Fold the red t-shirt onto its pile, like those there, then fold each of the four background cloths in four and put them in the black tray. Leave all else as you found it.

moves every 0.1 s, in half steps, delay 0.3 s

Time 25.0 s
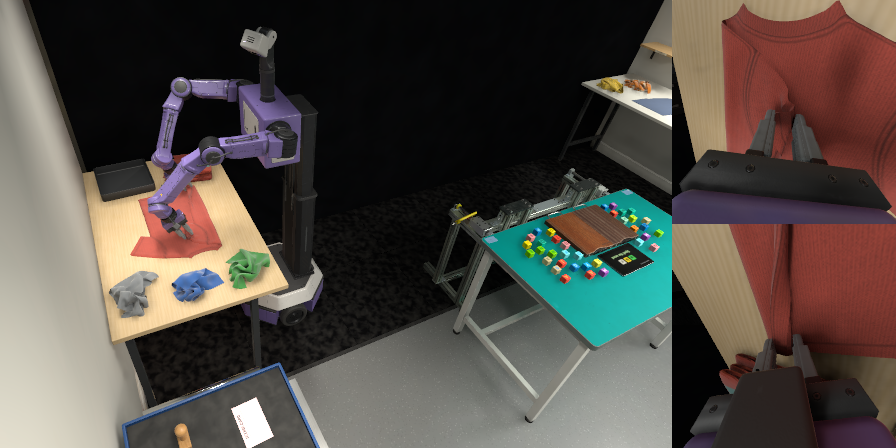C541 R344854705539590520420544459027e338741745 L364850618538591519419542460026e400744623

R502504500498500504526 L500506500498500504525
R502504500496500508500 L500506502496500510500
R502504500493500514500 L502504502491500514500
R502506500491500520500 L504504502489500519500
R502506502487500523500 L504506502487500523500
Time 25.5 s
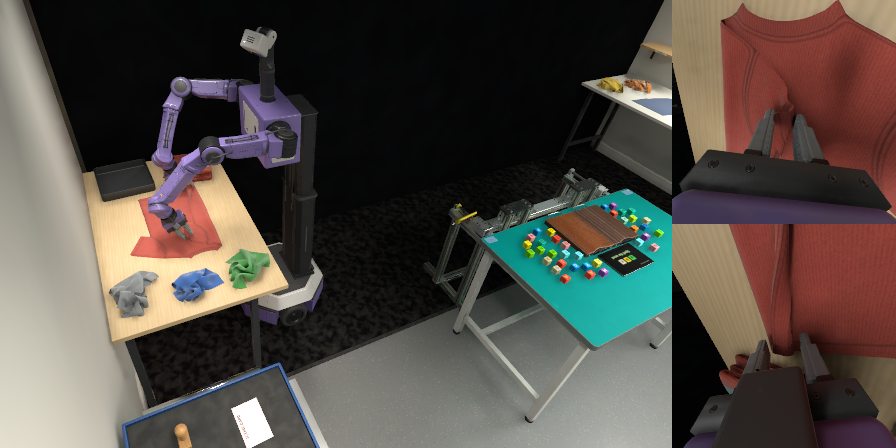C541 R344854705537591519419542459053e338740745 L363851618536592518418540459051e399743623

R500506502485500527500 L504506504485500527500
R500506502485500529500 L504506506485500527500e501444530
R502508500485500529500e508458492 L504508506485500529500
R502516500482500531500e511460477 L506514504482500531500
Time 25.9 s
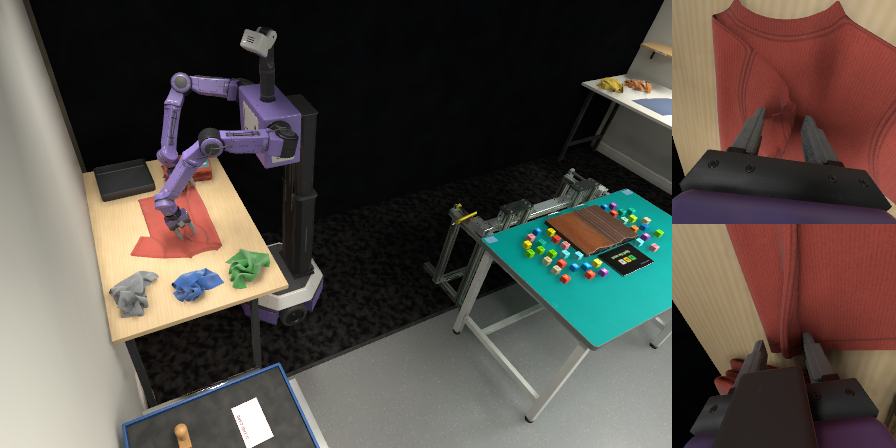C541 R344855705525596513414528457053e338734747 L364851619523597511414526457051e399734625

R502522498482500531500 L506520504482500531500
R498520498487500521500 L500520502487500523500
R492512496493500512500 L492516498
R480510491 L483510489498500506500
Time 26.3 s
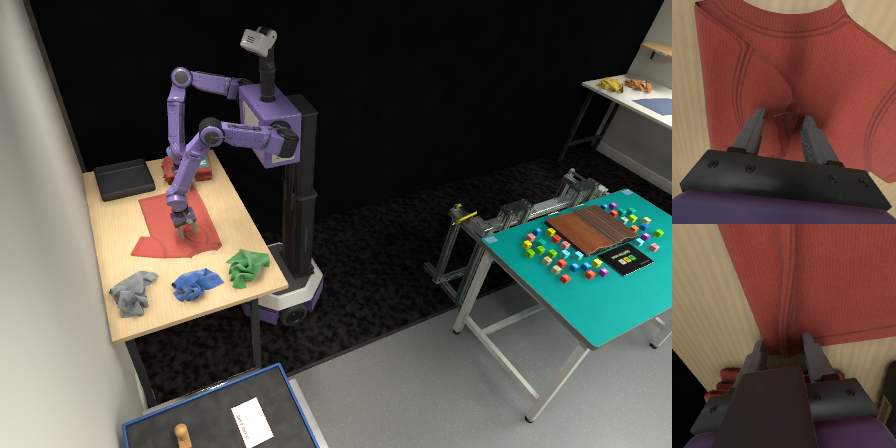C541 R343857705506600503411507455053e340727743 L365852620505600501411505455051e400726630

R471508487 L473508485
R467508482 L467506480
R467506480 L467506480
R467506480 L467504480
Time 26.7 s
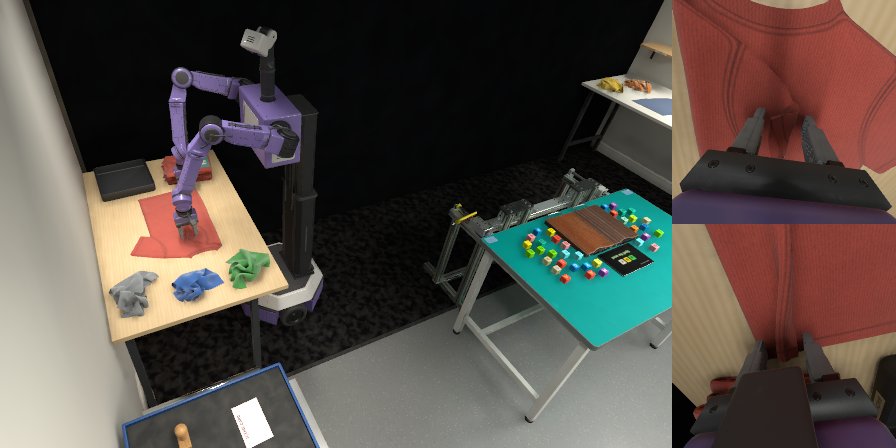C541 R341858704501600500411501455053e341726740 L363853619499600498411498455051e399727631

R467504482 L469506482
R469506482 L467504482
R469506482 L467506482
R469506482 L467506484
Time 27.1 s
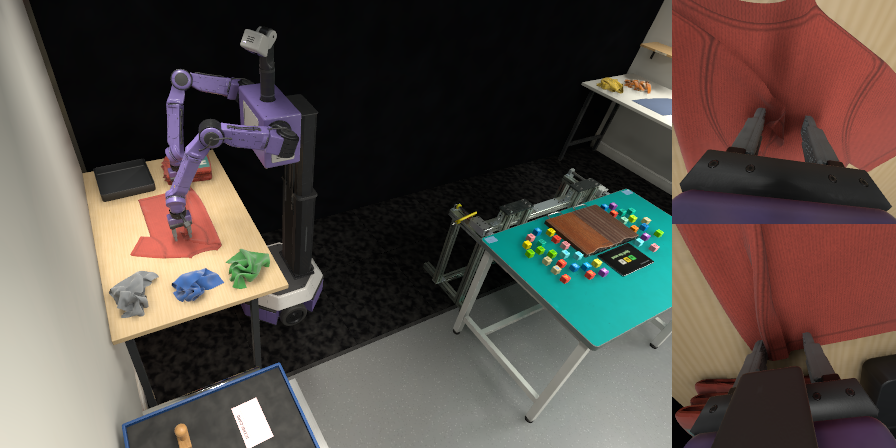C541 R335858700501600500411501455053e340729742 L357853616499600498411498455051e399730629

R471504483 L471506485
R473502485 L475504485
R477500485 L475502487
R479494487 L477494489
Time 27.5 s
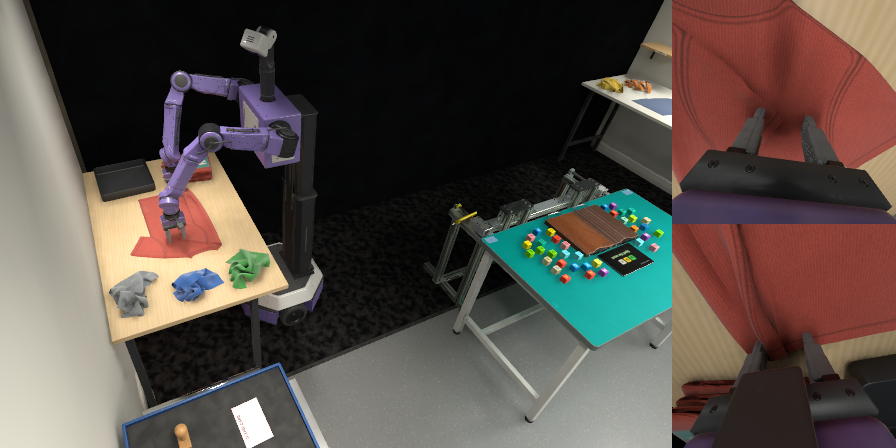C541 R329858698501600501411501455053e339732742 L351853613499600498411499455051e399734628

R481488489 L478488491
R483482489 L482480491
R484480493e499492514 L486480493
R488482495 L490484494
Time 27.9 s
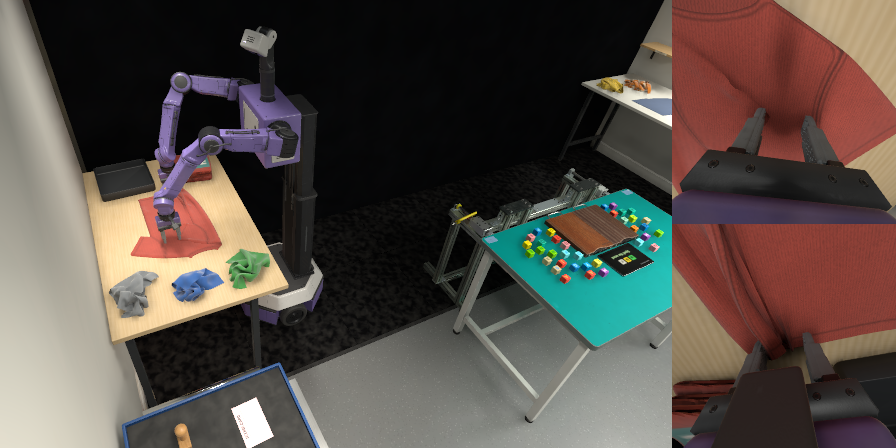C541 R325856695501600500411501455053e339732742 L347852611499600498411498455051e399736627

R492488498 L492490496
R496494498 L496496498
hold
L500504500
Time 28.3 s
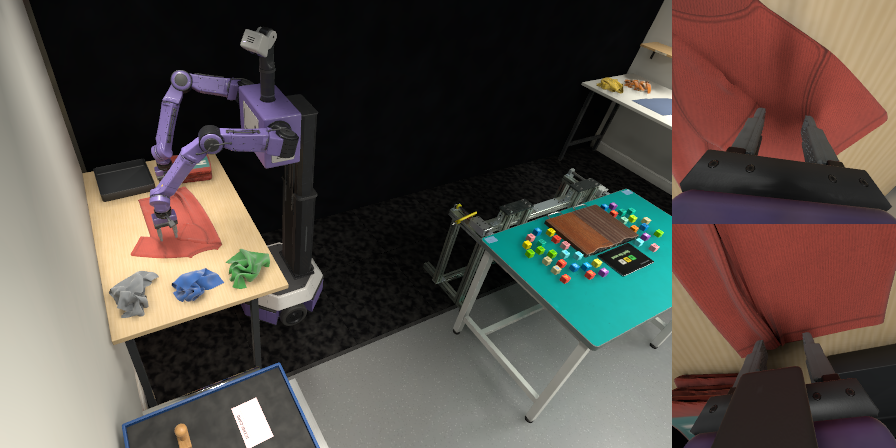C541 R323852694501600500411501455053e339731744 L345848610499600498411498455051e399734627

hold
hold
hold
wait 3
R510504504498500500492 L500506502
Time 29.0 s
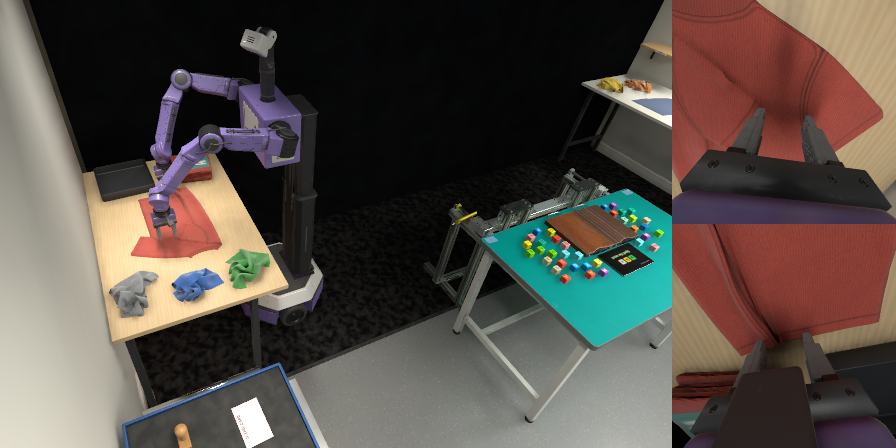C541 R323852694501600500411501455053e339731744 L345847610499600498411498455051e399734627

R521504511
R533502518500500500492
R543502522
R545502524500500500492
R545506524
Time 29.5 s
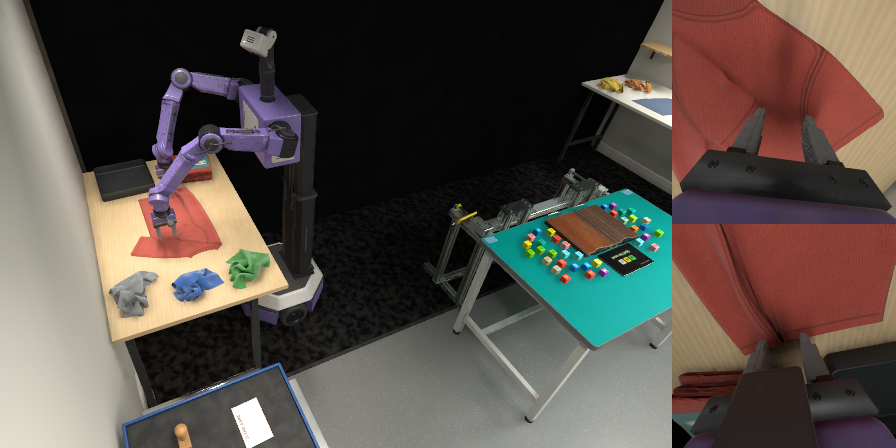C541 R326851696501600500411501455037e340729745 L345847610499600498411498455051e399734627

R543514526500500500492e504486500
R539524528
R533536524500500500492
R523544517
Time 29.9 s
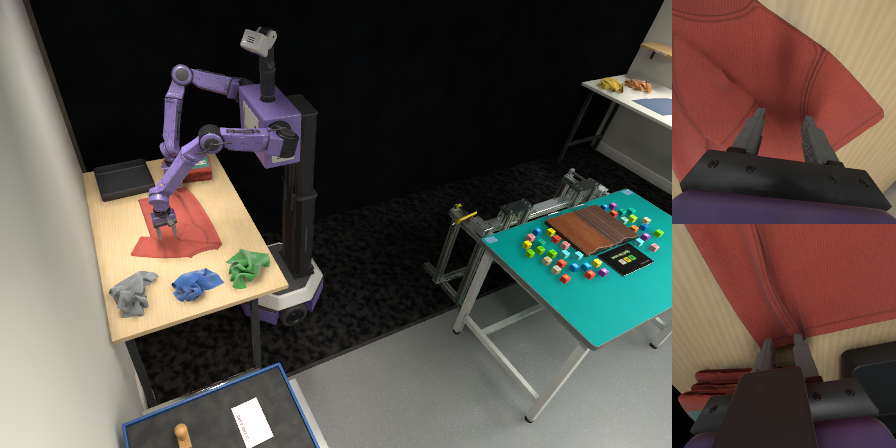C541 R333851700500600500411500455021e341724745 L345847610499600498411498455051e399734627

R512544509500500500495
R504538504
R500526500500498500497
hold
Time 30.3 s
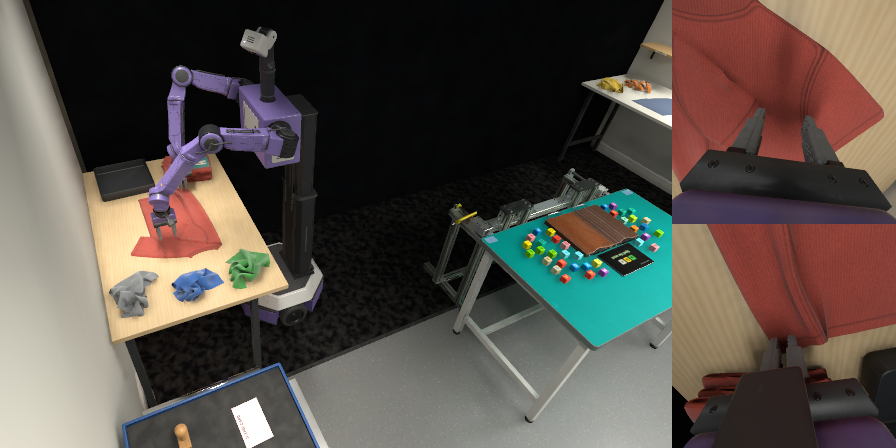C541 R338857703500600500411500455005e341726742 L345847610499600498411498455051e399734627

R502512500500500500507
hold
hold
hold
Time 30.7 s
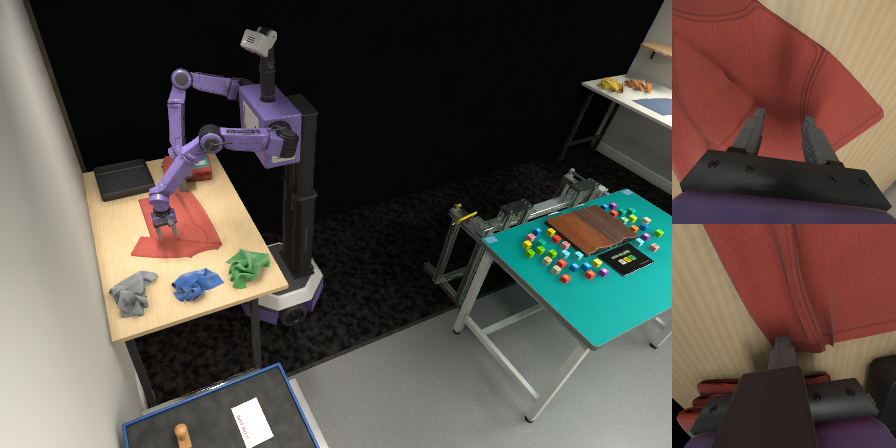C541 R338859703500600500411500455003e340728741 L345847610499600498411498455051e399734627

hold
R502510504
R506510506
R512510509
R517510511 L500506500
R521510513
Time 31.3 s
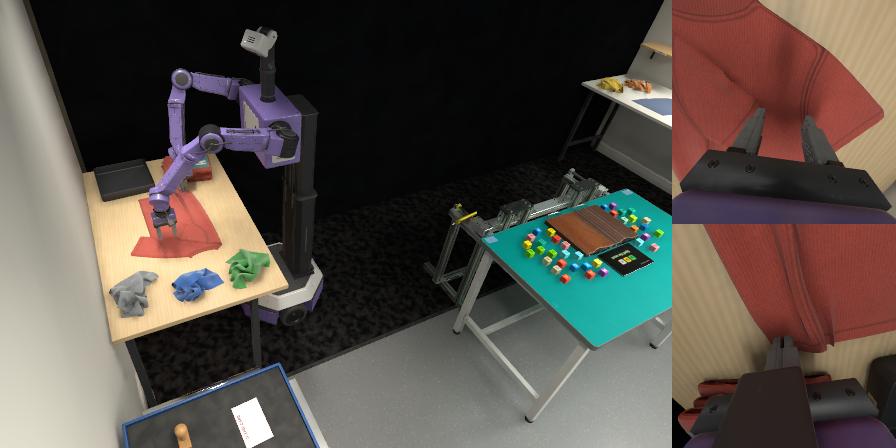C541 R338859703500600500411500455004e341727741 L345847610499600498411498455051e399734627

R523510515
R523510515
R521510513e500498500
R521510513e500500498
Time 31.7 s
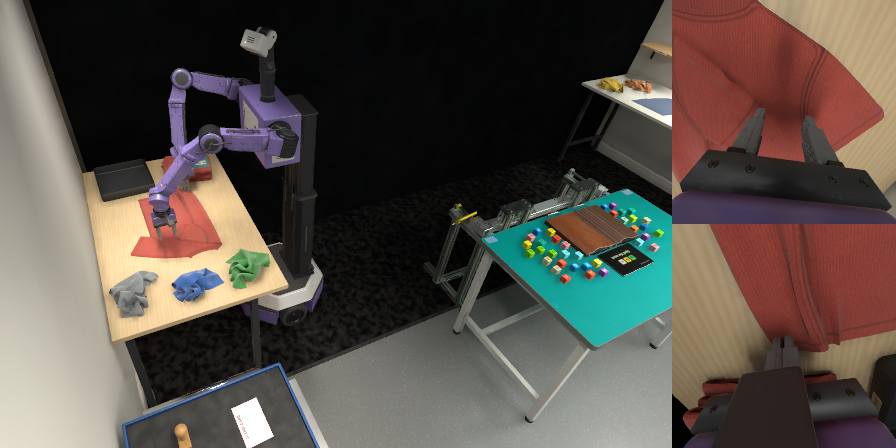C541 R341859705500600499411500455004e341726739 L345847610499600498411498455051e399734627

R521510515e502498494 L500506500
R519510515
R515510511
hold
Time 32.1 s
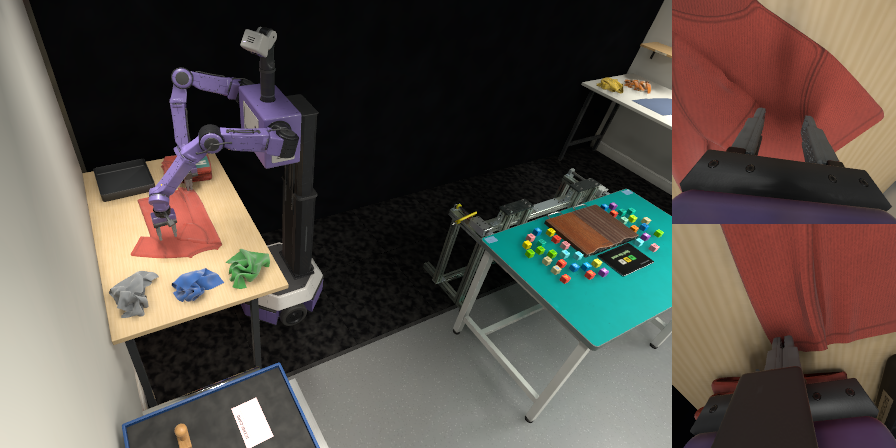C541 R344859707500600499411500455004e342724739 L345847610499600498411498455051e399734627

R506510504
hold
hold
hold
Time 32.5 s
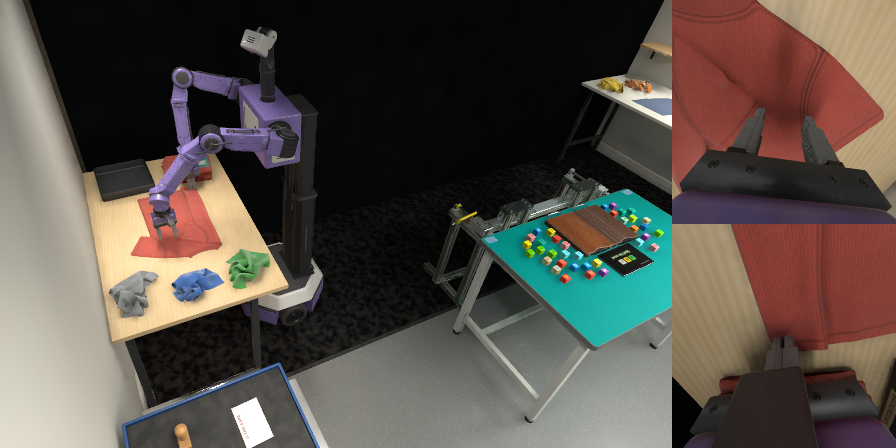C541 R347859708500600499411500455004e342724738 L345847610499600498411498455051e399734627

R502498502502500498532
R502486502
R500474500
R496466496
R483462487
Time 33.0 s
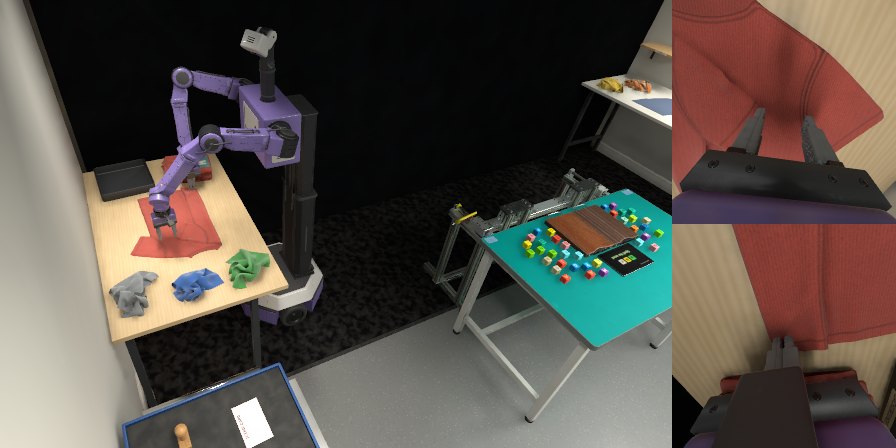C541 R347859709500600500411500455019e343723738 L345847610499600498411498455051e399734627

R465464474
R450472463
R442486457
R440496455e487528513
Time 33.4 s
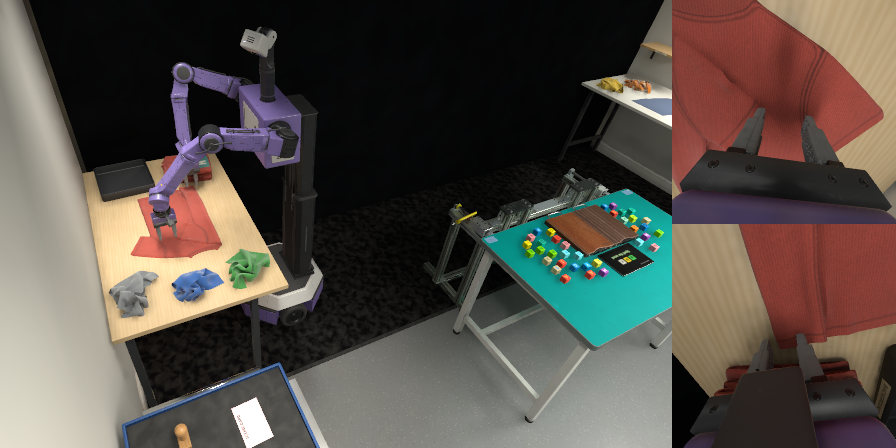C541 R345852707500600500411501455036e343718742 L345847610499600498411498455051e399734627

R444502457
R448504461
R454506466
R461506472
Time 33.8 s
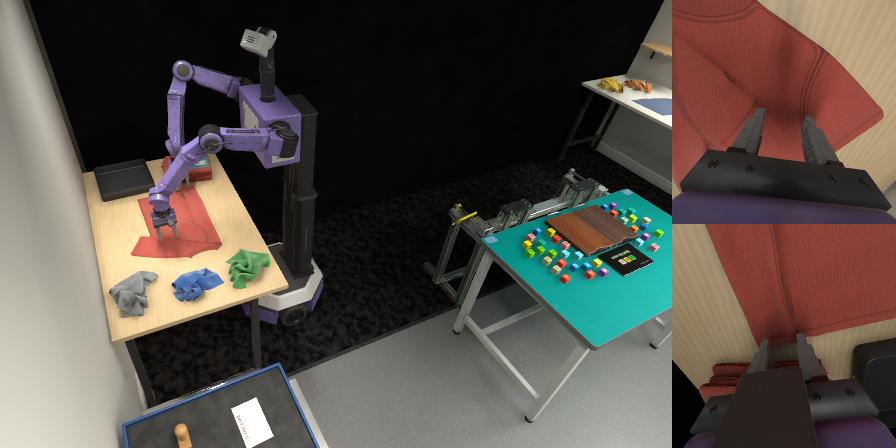C541 R335848700501600500411501455036e341722745 L345847610499600498411498455051e399734627

R471506481
R483506487
hold
hold
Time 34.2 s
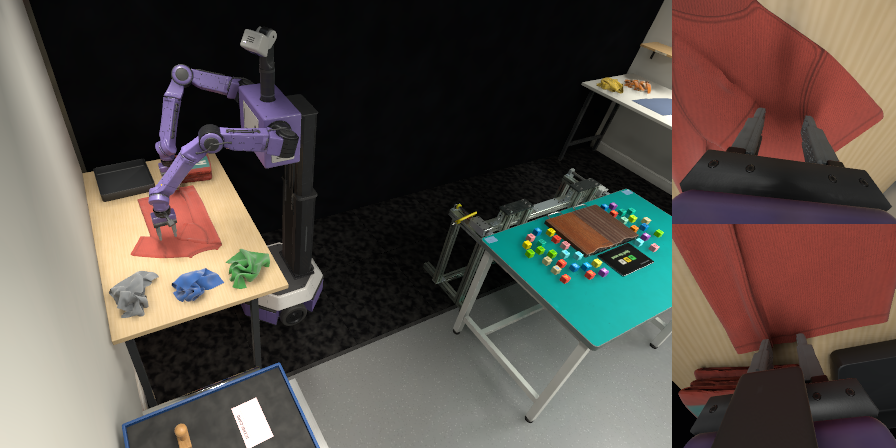C541 R327848695501600501411501455036e340726744 L345847610499600498411498455051e399734627

hold
B501500500
B509500500
B523500500
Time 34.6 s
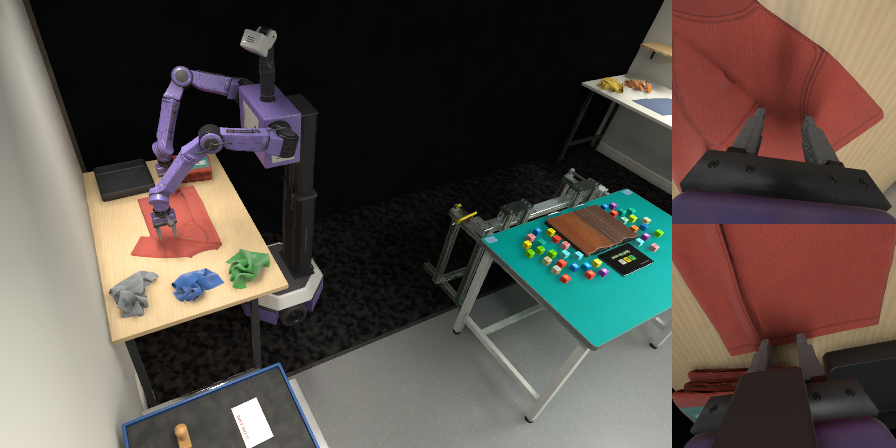C541 R326848693501600500411501455036e340727744 L345847610499600498411498455051e399734627

B537500499
L490514496500500498500 B547500499
B551500499
B548500500
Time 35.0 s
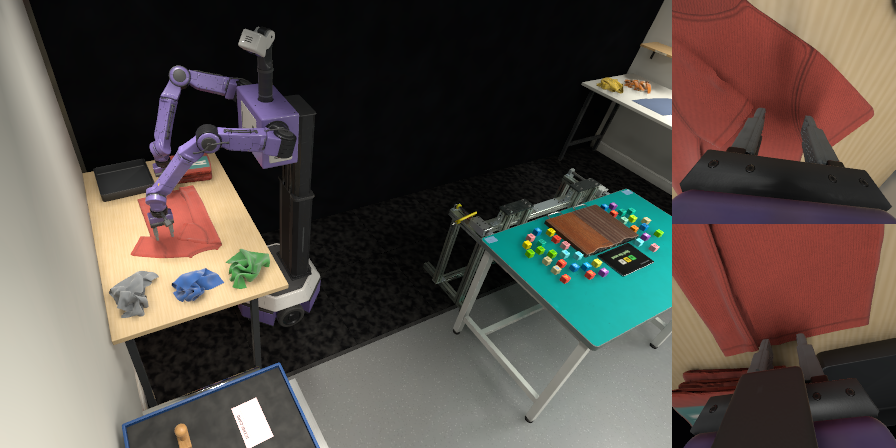C541 R319847690500600500411500455036e332726739 L338846606498600498411498455051e391734623

B538500500
L508500502 B523500500
R508500504
hold
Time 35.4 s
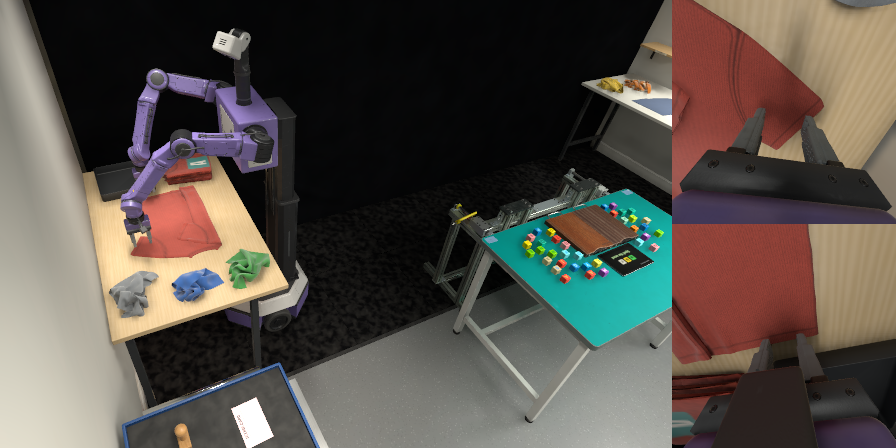C541 R299849679501600501411501455036e315727730 L318848596500600498410499455051e373734614

hold
hold
hold
hold
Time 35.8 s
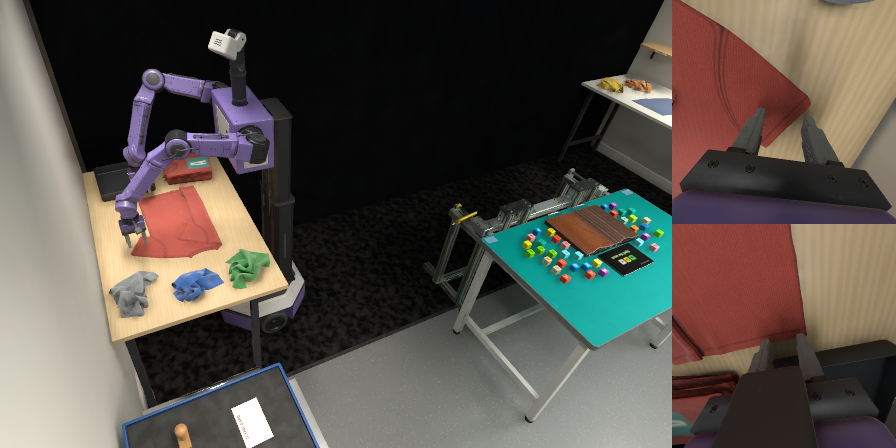C541 R299848679501600500411501455036e313726729 L318847596499600498410498455051e372734613

hold
hold
hold
hold
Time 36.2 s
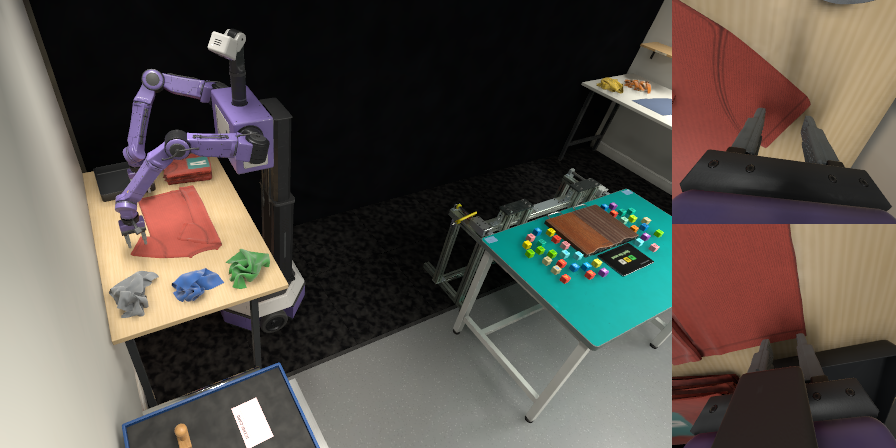C541 R298848679501600500411501455036e313726729 L317847595499600498410498455051e372734613

hold
R494508498500500500492 L496504492500500500492
R492514496 L497506486
R488524491 L495512478500500500492
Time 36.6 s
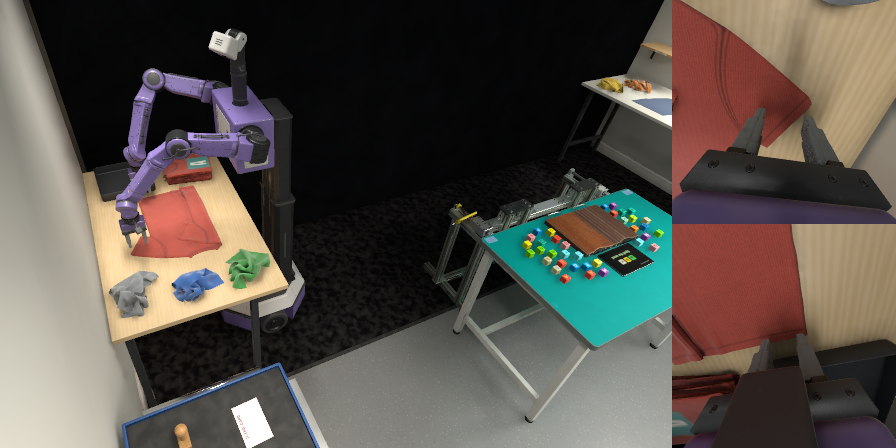C541 R298848679501600500411501455036e313726729 L318847595499600498411498455051e372734613

R487532489 L493518476
R486538491 L493524478500500500492
R488540493 L495526482
R494542498500498500503 L499528488
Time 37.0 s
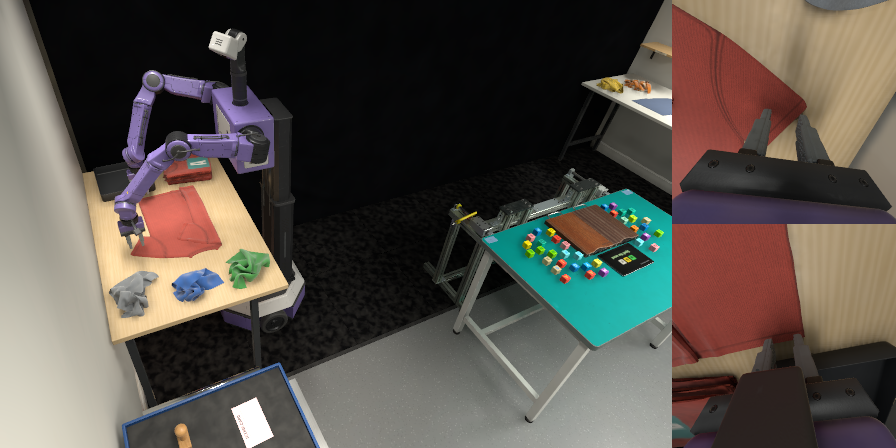C541 R297851678501600500411501455028e313729728 L317848592499600498410498455036e372736611

R498540498 L498528492
R500536498500500502496 L500530496
R502530498 L500526498
R500520498 L500520498500500500503
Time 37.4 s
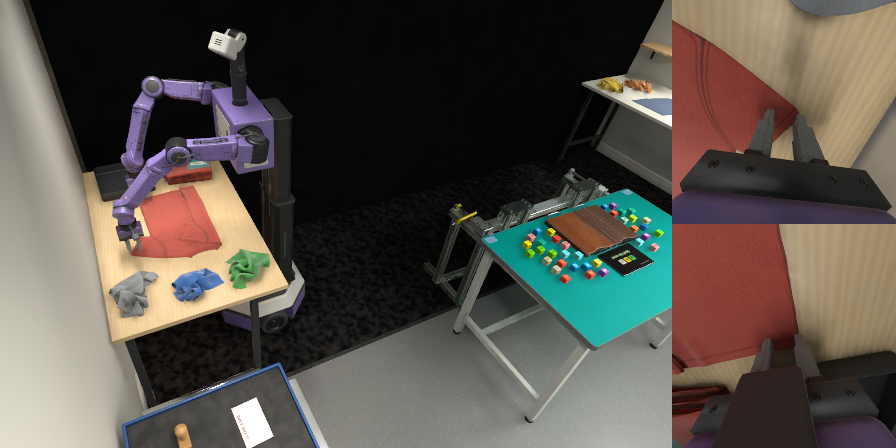C541 R295857677501600501411501454031e312735726 L316852590499600498410499455028e372741609

hold
L500508500500500500492
hold
hold
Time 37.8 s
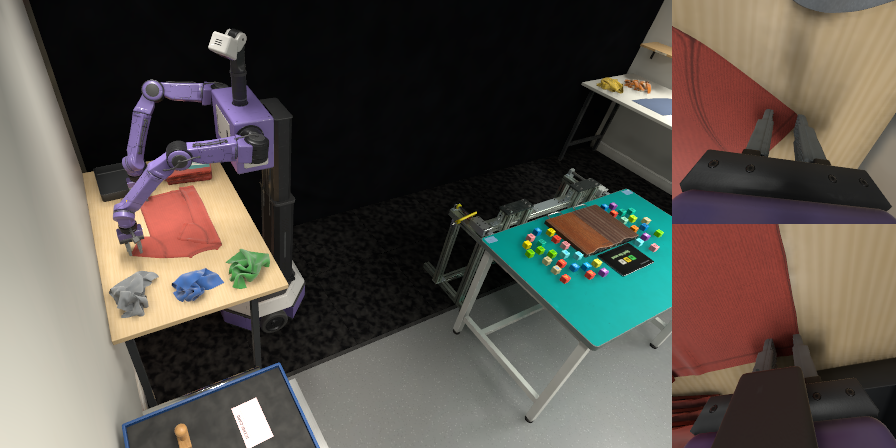C541 R295860677500600501411500455027e312737724 L316854589499600498410498456031e372744609

L500506500500500500503
hold
hold
hold
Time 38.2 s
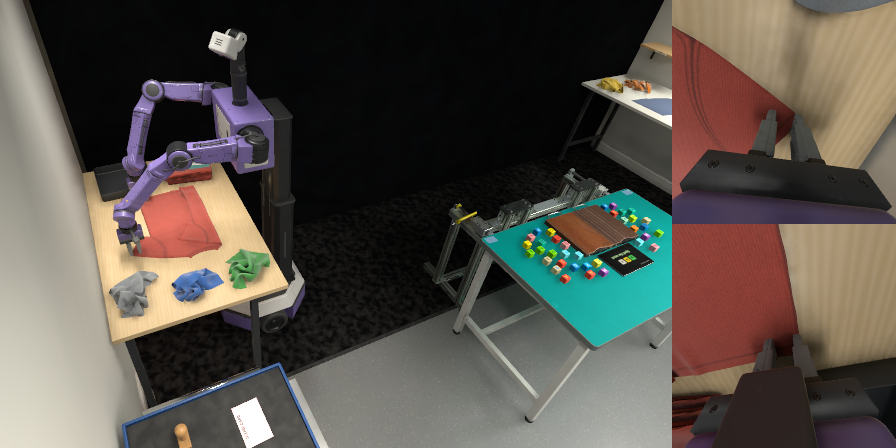C541 R295860677500600501411500455027e312737724 L316855589499600498410498455025e372744609

R500508500498500500492 L500508500500500500492
hold
R500508500500500500492
L500506500500500500492
R500510500500500498494
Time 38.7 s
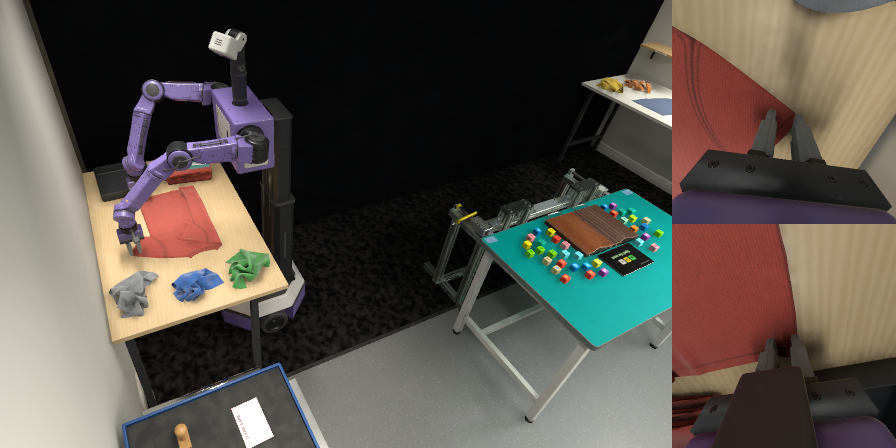C541 R295860677500600500411500455019e312737724 L316855589499600498410498455018e372744609

L498506500500500500496
R502510500500500500497
L500506500500500500497
hold
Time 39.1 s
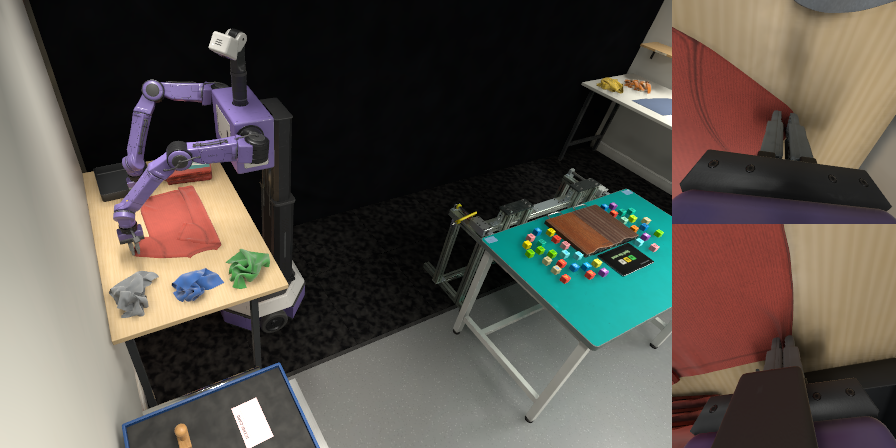C541 R295860677501600500411501455006e312737724 L316854589499600498410498456003e372744609

hold
hold
hold
R502506502 L502498502
R502502502 L506488504
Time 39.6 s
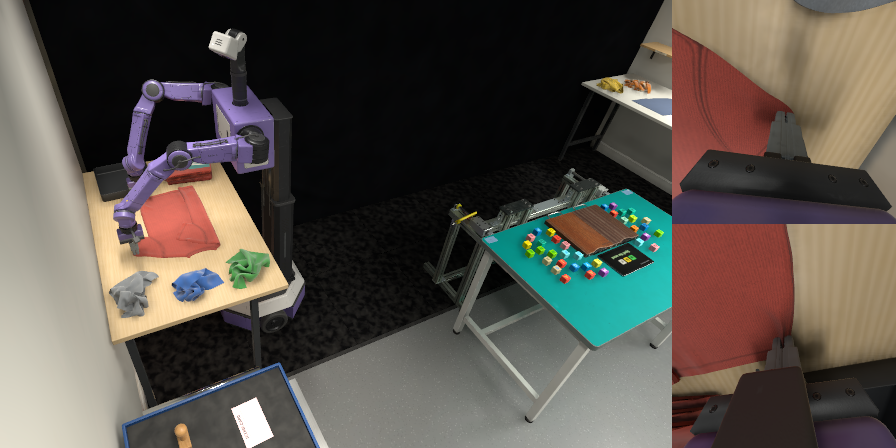C541 R295860677500600500411500455004e312737724 L316854589499600498410498456001e372744609

R504498502 L508482504
R504494502 L508480506
R502494502 L510480506
R502494502 L508482504
L506488502
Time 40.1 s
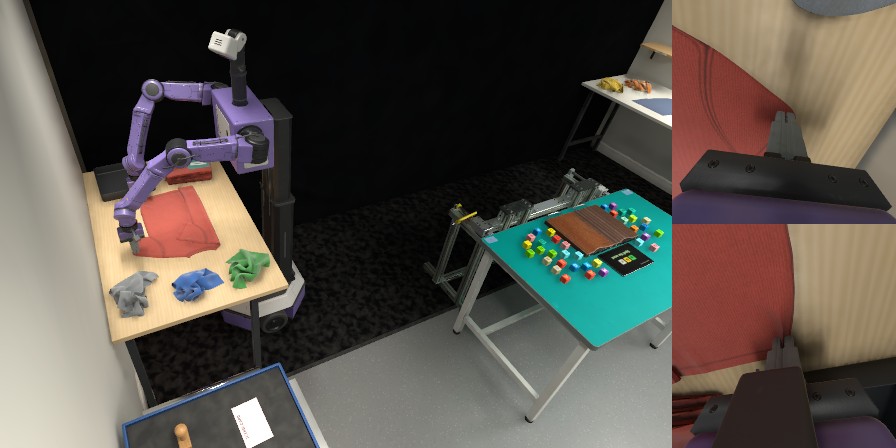C541 R296859677500600500411500455004e312735724 L317852590499600498410498455001e372739609

hold
hold
hold
R502502500 L504498502
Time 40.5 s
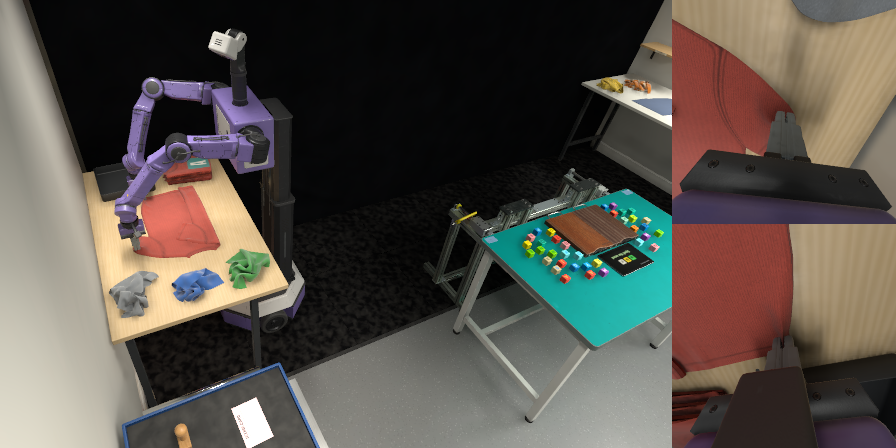C541 R296857677500600500411500455004e312734725 L318848591499600498410498456001e372735610

R504498502498500502500 L510490506498500502500
R508492504498500504500 L519480511498500504500
R510488506496500506500 L527472515498500506500
R512484507496500506500e504472504 L533466518496500506500
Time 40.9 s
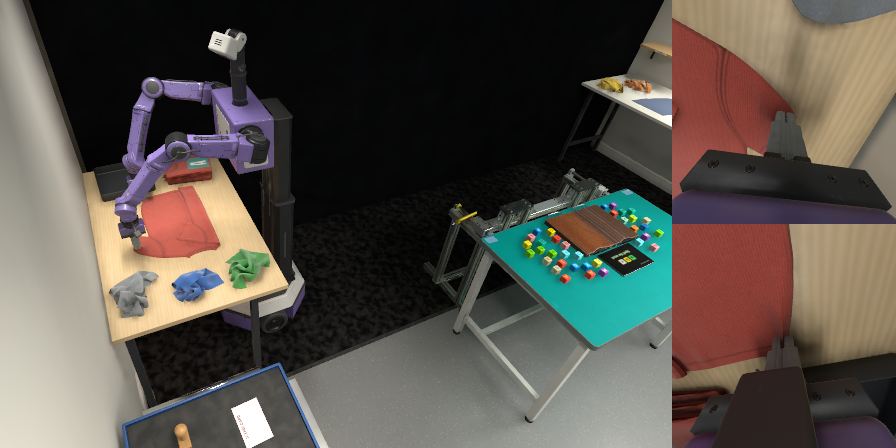C541 R296857677500600500411500455004e313733725 L319847591499600498410498456001e373733610

R514484507496500508500e506468504 L539462522496500506500
R516486509496500508500 L543464524496500508500
R518488509496500508500 L545464526496500508500
R518488509496500510500 L547466526496500508500
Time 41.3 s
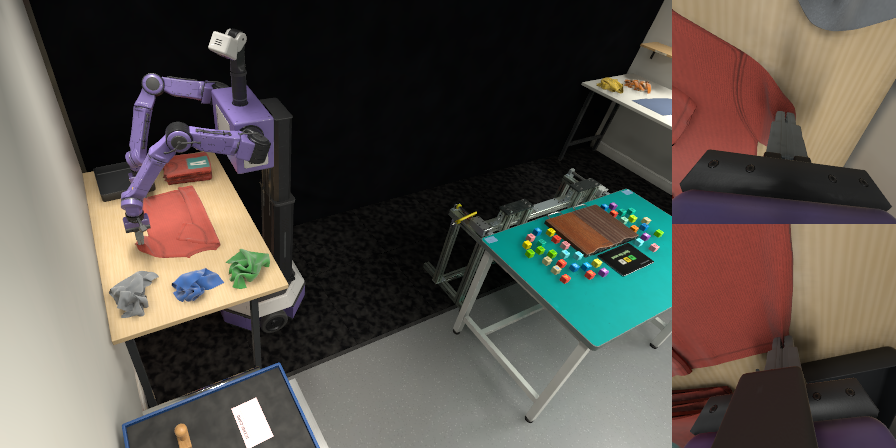C541 R298853678496600498411495455004e313728726 L324840594495600495411493456001e374722613

R520488509496500510500 L547466528496500508500
R520490509496500510500 L549468528496500508500
R521492511496500510500 L551470529496500510500
R519492511496500510500 L551472529496500510500
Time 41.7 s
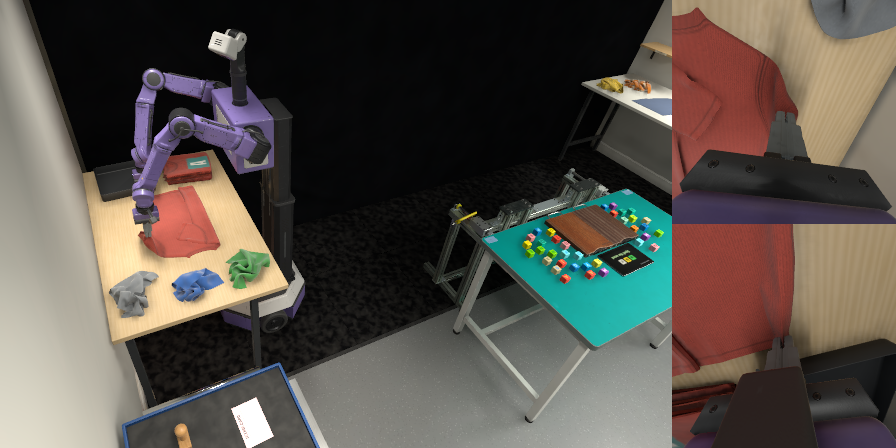C541 R301850680490599495411489455004e316721724 L332833599489599493411487456001e379710616

R521494513496500510500 L553476527496500510500
R521496513496500510500 L553482527494500510500
R523500515496500510500e517480483 L555490527494500510500
R523504515494500510500e495496516 L555498527494500510500
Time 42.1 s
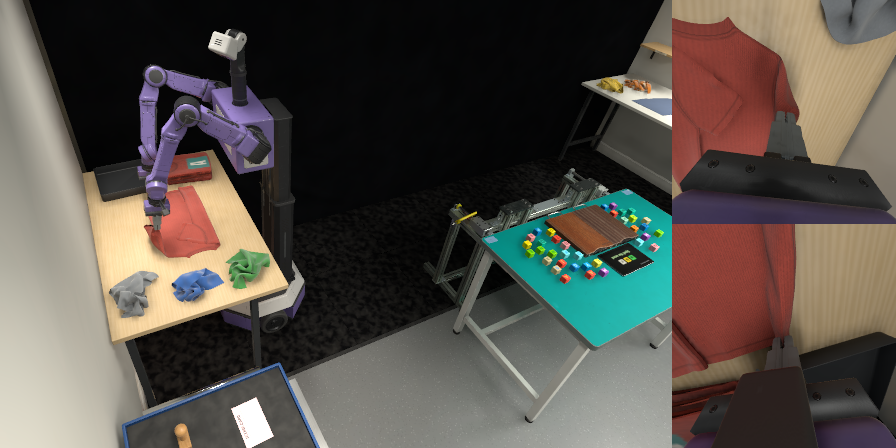C541 R304848681484598492412482455004e321714717 L341827603483598490412480456001e384700620

R521506513493500512500e476512547 L553504529496500510500
R519510511491500512500e467524560 L551514529496500510500
R519512511491500512500e467530560 L551524529493500512500
R520514509493500512500e471534551 L555532529493500512500
